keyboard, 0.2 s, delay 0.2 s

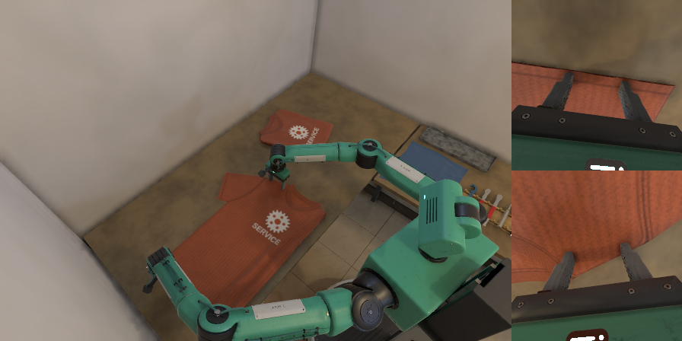R 63 1224 896, 0 100 0, -73 0 68, 66. L -358 1226 427, 0 100 0, -73 0 68, 66. Base. Camera 1242, -3 78 62, 100 3 0

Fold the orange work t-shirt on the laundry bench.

R> s1
